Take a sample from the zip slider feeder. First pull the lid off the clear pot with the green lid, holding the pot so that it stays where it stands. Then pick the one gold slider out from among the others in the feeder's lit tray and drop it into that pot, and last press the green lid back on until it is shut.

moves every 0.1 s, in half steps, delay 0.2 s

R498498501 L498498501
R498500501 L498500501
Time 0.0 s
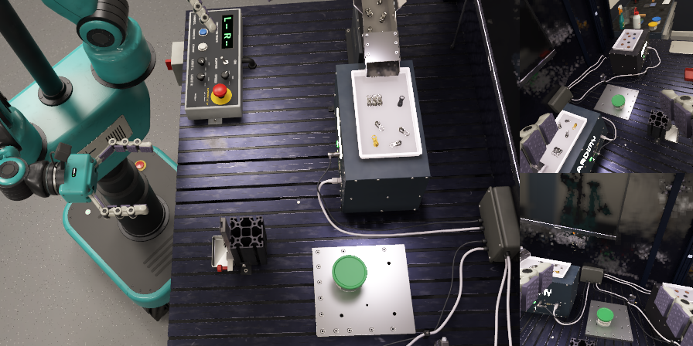C563 R426747377600507500500503400116e316677435 L473717446546550426415500447116e337690492

R499508503e500512500 L498508501e500512500
R499520503e500524500 L497520503e500524500
R499534503e499540503 L497534503e500540500
R496548502e501548497 L497548503e500550500
R496560502e508554490 L498560501e500554500
R498566501e512556484 L498566501e500556500
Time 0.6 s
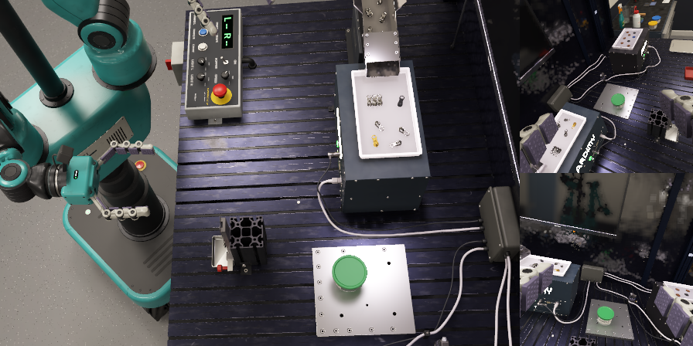C563 R426751377600507500500503400116e316681435 L473721446546550426415500447116e337694492

R498562501e508556490 L498562501e500556500
R498556501e504556494 L498558501e500556500
R497554503e500556500 L496554502e500556500
R497552503e499556503 L496552502e500556500
R499552503e500556500 L498552501e500556500
